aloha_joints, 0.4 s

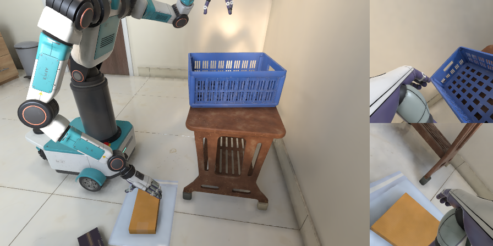R joints -5 21 -16 81 -10 -16 26, 304 -251 107, -7 -8 -99, 99 15 -8, 93, tips 15 -28 111, 21 122 107, 4 123 111, -13 123 108, -30 117 85. L joints 82 53 -19 124 64 -114 42, 563 275 797, -1 0 -100, -100 0 1, 93, tips 15 10 122, 21 -103 119, 4 -105 123, -13 -106 119, -28 -102 98. Torso joints 52. Camera 592 -846 897, -14 83 -54, 99 16 0
[1.439, 0.929, -0.326, 2.168, 1.120, -1.991, 0.727, 1.00, 0.015, 0.010, 0.122, 0.021, -0.103, 0.119, 0.004, -0.105, 0.123, -0.013, -0.106, 0.119, -0.028, -0.102, 0.098, -0.089, 0.372, -0.272, 1.406, -0.174, -0.287, 0.455, 1.00, 0.015, -0.028, 0.111, 0.021, 0.122, 0.107, 0.004, 0.123, 0.111, -0.013, 0.123, 0.108, -0.030, 0.117, 0.085, 0.052]

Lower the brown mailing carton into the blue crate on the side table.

[1.480, 0.940, -0.314, 2.185, 1.149, -2.006, 0.745, 1.00, 0.015, 0.010, 0.122, 0.021, -0.103, 0.119, 0.004, -0.105, 0.123, -0.013, -0.106, 0.119, -0.028, -0.102, 0.098, -0.094, 0.356, -0.237, 1.440, -0.144, -0.292, 0.393, 1.00, 0.015, -0.028, 0.111, 0.021, 0.121, 0.107, 0.004, 0.123, 0.111, -0.013, 0.124, 0.107, -0.030, 0.117, 0.086, 0.036]
